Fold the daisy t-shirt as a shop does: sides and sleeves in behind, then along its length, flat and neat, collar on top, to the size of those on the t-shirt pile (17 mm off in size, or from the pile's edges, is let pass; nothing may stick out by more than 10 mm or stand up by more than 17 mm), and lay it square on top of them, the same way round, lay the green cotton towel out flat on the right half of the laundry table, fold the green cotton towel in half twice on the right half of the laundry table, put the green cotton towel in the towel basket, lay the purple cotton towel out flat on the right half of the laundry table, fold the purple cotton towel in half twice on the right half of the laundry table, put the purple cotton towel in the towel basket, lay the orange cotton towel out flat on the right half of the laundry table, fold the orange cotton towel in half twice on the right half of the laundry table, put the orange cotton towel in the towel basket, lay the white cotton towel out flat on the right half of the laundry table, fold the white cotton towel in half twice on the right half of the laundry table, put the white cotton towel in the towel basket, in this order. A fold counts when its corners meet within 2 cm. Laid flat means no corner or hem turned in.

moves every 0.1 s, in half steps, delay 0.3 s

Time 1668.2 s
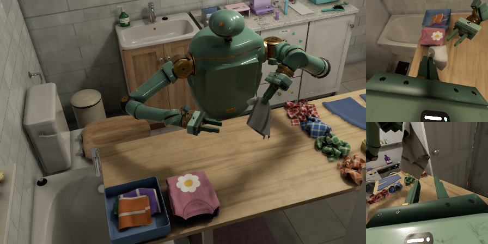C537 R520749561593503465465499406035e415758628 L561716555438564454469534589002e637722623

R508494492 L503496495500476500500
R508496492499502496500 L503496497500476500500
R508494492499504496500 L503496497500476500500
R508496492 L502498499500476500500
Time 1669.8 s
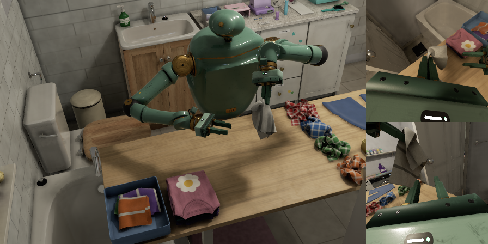C537 R529746553589494456456499410035e420756618 L563715551485564425417534545002e632705624

R510494493499504498500e507474481 L501494498500474500500
R515494494498504499500e510486483 L501496498499476498500
R515494494498504499500e510492485 L501496498499476498500
R515496494499502498500e512494484 L501498498500476500500
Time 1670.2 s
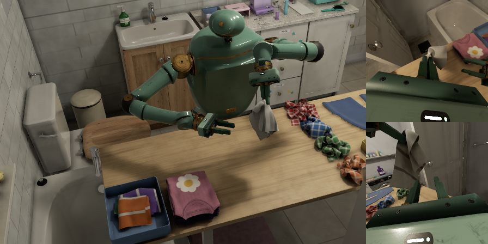C537 R531744552588491454454500411035e420747613 L564714550499564423410533529002e627700623

R517496493499502496500 L501496496500476500500
R517496493499504496500 L503498495500476500500
R515496494 L503498497500476500500
R513496496499502498500 L502498499500480500500
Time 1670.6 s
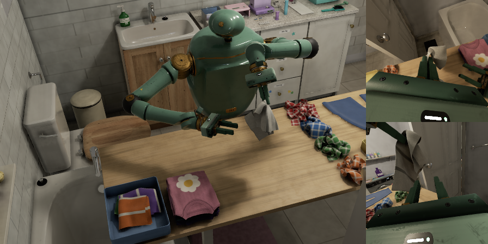C537 R535743550587489452452500412035e422745610 L564714549513564424407534512002e620695623

R510498499 L502496499500486500500
hold
hold
hold
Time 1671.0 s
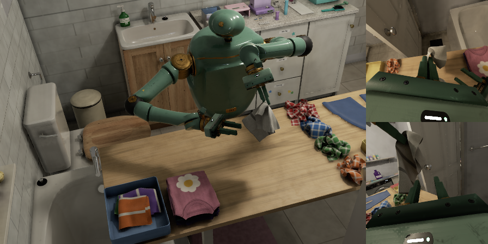C537 R538743549586487450450500413035e425745607 L564713548525564427406534497002e613692623

hold
hold
hold
hold
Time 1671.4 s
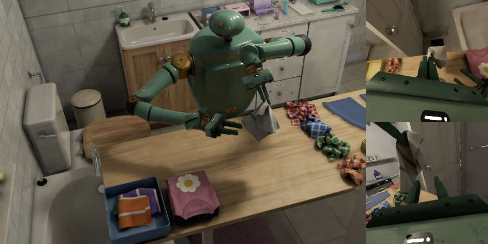C537 R538743549586487450450500414035e426745606 L565713548526564428406534496002e612691623

hold
R500498500
hold
hold
hold
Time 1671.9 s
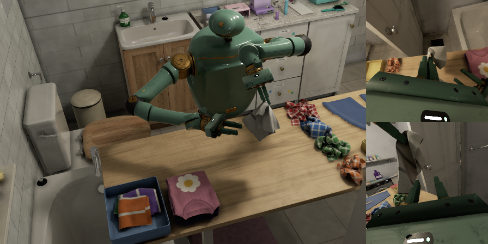C537 R538743549586487450450500414035e425745606 L565713548526564428406534496002e612691623

hold
hold
hold
hold
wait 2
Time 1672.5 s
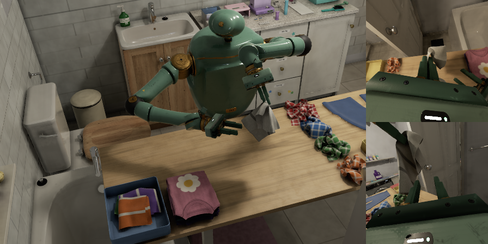C537 R538743548586487450450500414035e426745606 L565713548526564428406534496002e612691623

hold
hold
hold
hold
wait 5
